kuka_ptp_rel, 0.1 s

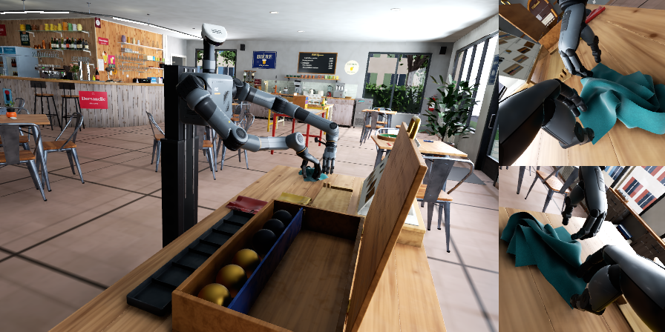R joints 45 0 -62 66 16 -56 43, 575 177 28, 0 0 -100, 86 51 0, 32, tips 16 23 123, 26 70 125, 6 71 124, -15 71 121. L joints 59 48 -68 45 124 -67 -89, 636 314 34, 0 1 -100, -15 99 1, 33, tips 17 -22 124, 26 -71 125, 6 -71 125, -15 -72 121. Torso joints 681. Base. Camera 848 -1445 495, -34 90 -26, 93 37 6

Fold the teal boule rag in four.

R: PTP_REL {A1 -0.08, A2 -0.11, A3 -0.10, A4 -0.71, A5 -0.03, A6 0.65, A7 -0.06}
R: GRIP(31.7)
L: PTP_REL {A1 -0.18, A2 -0.89, A3 0.29, A4 -1.37, A5 -0.20, A6 -0.15, A7 -0.69}
L: GRIP(32.5)
